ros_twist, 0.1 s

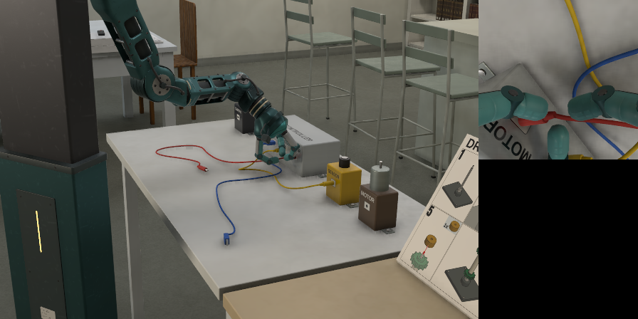R 482 -273 895, 28 -21 -94, 20 97 -15, 20, tips 0 -19 136, 16 9 137, -16 9 136. Base. Camera -1144 -1068 1538, 82 47 -34, 50 -87 0

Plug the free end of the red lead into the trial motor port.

twist: {linear: {x: -0.019, y: 0.019, z: 0.057}, angular: {x: 0.00, y: 0.00, z: 0.00}}
gripper: {position: 0.020}
thumb: {thumb_x: 0.000, thumb_y: 0.000, thumb_z: 0.000}
index: {index_x: 0.000, index_y: 0.000, index_z: 0.000}
middle: {middle_x: -0.011, middle_y: -0.005, middle_z: 0.001}
cmd_vel: {linear: {x: 0.000, y: 0.000}, angular: {z: 0.00}}
